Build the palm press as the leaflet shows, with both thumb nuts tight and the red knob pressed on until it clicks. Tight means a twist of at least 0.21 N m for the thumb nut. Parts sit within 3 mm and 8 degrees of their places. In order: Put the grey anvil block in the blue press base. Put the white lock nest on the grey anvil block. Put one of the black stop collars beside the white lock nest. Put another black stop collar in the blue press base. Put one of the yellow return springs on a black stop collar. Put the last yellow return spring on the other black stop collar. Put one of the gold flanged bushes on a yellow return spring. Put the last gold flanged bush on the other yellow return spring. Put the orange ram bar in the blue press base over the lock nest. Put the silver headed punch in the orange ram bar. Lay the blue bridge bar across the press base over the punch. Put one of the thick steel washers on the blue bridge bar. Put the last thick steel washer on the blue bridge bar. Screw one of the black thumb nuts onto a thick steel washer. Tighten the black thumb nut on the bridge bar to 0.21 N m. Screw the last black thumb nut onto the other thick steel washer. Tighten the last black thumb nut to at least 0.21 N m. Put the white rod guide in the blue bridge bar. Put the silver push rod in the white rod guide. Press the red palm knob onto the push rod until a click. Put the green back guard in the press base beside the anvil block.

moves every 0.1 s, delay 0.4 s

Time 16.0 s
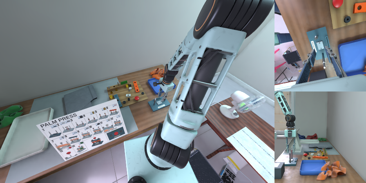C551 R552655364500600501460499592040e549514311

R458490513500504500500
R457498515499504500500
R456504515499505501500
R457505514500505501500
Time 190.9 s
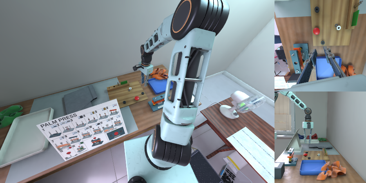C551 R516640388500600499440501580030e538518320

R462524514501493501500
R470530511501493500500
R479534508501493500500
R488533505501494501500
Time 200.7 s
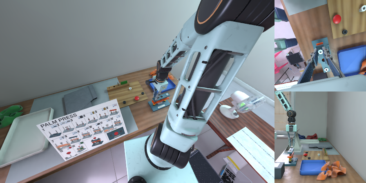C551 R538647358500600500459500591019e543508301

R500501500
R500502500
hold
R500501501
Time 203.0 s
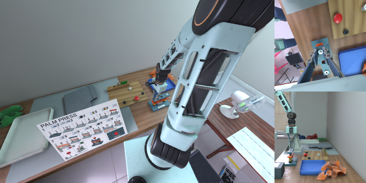C551 R538651358500600500459500591019e544509304

R500500500500500500514
R500500500500500500511
hold
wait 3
R500496500
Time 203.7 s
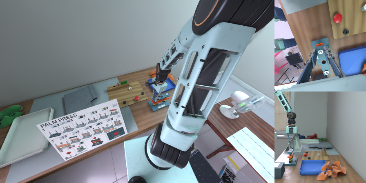C551 R538651358500600500459500591030e544509304

R499491501
R499483501
R497476501
R487472502
R476474503
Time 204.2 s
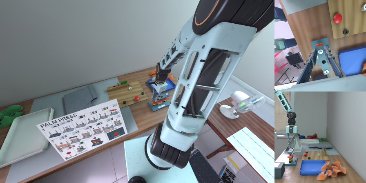C551 R538650358500600500459500591030e544509303

R465487503
R458500504500499500504
R455507505
R455507505
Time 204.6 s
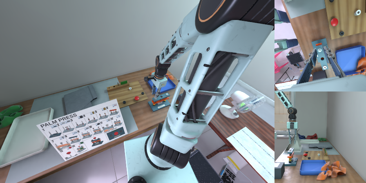C551 R534639359500600500459500591030e541506297

R455506506
R454506506500499501500
R454507505
R455507505
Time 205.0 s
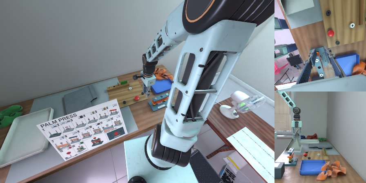C551 R516639361501600500459500591034e536506298

R456508505500499500504
R457511505500499500503
R459518505501499501500
R465525506501499501500
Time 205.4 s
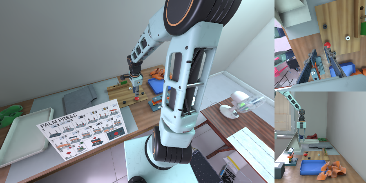C551 R496642363501600500458500591034e530509305

R475532504
R484537503
R493535501501499501500
R497531500501499501504
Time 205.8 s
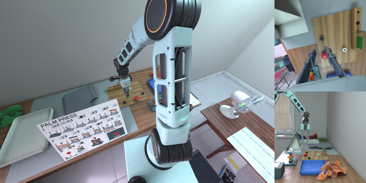C551 R480646364501600500457501590037e521515314

R500524500
R501519500
R500515499500499500497
R500511500
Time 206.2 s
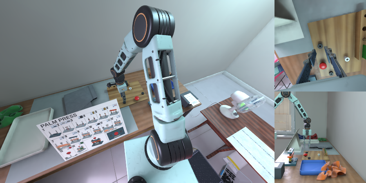C551 R472663366501600500456500590037e514524324

R500506500
R500503500
hold
hold
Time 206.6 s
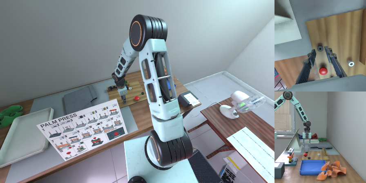C551 R472670365500600500455500589039e511529328

hold
R500504500
R500509500
R500511500
R500511500
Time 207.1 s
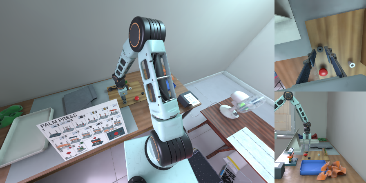C551 R472672365500600500455500589038e510530329

R501508499
R501505499
hold
R500501500
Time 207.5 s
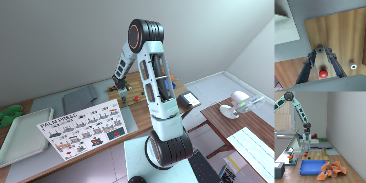C551 R472675366500600500455500589038e509532331

hold
hold
R500500500500500500462
hold
